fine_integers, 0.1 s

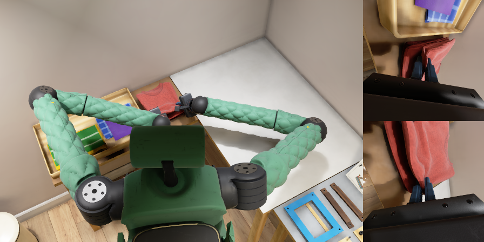R 733 -63 71, 58 47 -67, 63 27 73, 8. L 680 55 73, 73 12 -67, 62 27 73, 8. Base. Camera -453 -23 1620, 57 -2 -82, -9 -100 -4
73348,-6312,7099,13505,22685,11011,765,68019,5463,7283,14162,19856,7611,843,0,0,0

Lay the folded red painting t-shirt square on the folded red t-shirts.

73264,-6333,6516,13481,22687,11009,531,67945,5443,6643,14151,19854,7610,724,1,2,-1
